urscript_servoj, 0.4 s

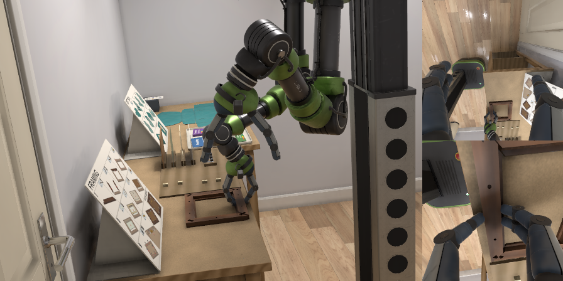R joints -29 -4 82 17 -109 30, 328 -56 822, 8 0 -100, 100 1 8, 24, tips 0 -20 145, 12 20 147, -12 20 147. L joints 54 6 129 37 -108 138, 359 496 1157, 2 2 -100, 99 -14 2, 126, tips 0 75 145, 12 -74 147, -12 -74 147. Torso joints 792. Base. Camera 446 1558 1502, -3 -96 -28, -99 6 -11
servoj([-0.5066, -0.0643, 1.4305, 0.2935, -1.9058, 0.5210]) # right
rq_move(207) # right
set_thumb([0.000, -0.020, 0.145]) # right
set_index([0.012, 0.020, 0.147]) # right
set_middle([-0.012, 0.020, 0.147]) # right
servoj([0.9459, 0.1036, 2.2519, 0.6464, -1.8812, 2.4022]) # left
rq_move(0) # left
set_thumb([0.000, 0.075, 0.145]) # left
set_index([0.012, -0.074, 0.147]) # left
set_middle([-0.012, -0.074, 0.147]) # left
set_torso([0.792])
set_base([0.000, 0.000, 0.0000])

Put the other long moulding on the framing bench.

servoj([-0.5018, -0.0506, 1.4088, 0.2920, -1.9086, 0.5163]) # right
rq_move(238) # right
set_thumb([0.000, -0.009, 0.141]) # right
set_index([0.012, 0.009, 0.143]) # right
set_middle([-0.012, 0.009, 0.143]) # right
set_base([0.000, 0.000, 0.0002])
